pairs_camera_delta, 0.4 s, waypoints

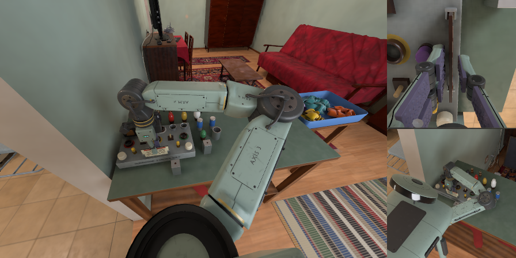R -161 78 530, 0 70 71, 18 70 -69, 16. Base. Camera 530, 0 -70 -71

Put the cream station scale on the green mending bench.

position x=+0 y=+0 z=+0 grip=-16 | base forward=+0 left=+0 turn_left=+0.0
